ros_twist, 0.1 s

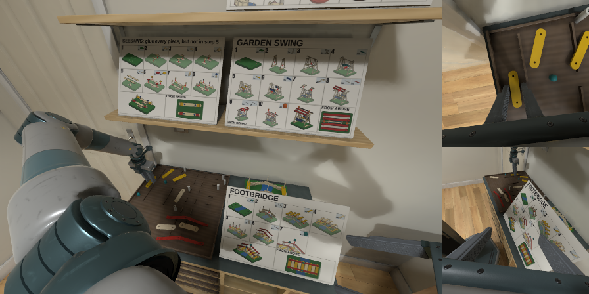R 393 -60 344, -1 71 -71, 100 1 0, 113. L 320 808 20, 12 7 -99, 46 -89 0, 29. Base. Head 42 36. Camera 119 61 742, 60 54 -59, 67 -74 0

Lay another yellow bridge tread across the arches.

right_twist: {linear: {x: 0.000, y: 0.000, z: 0.000}, angular: {x: 0.00, y: 0.00, z: 0.00}}
right_gripper: {position: 0.113}
left_twist: {linear: {x: -0.006, y: -0.003, z: -0.002}, angular: {x: 0.00, y: 0.00, z: 0.00}}
left_gripper: {position: 0.023}
cmd_vel: {linear: {x: 0.000, y: 0.000}, angular: {z: 0.00}}
head: {pan: 0.00, tilt: 0.00}
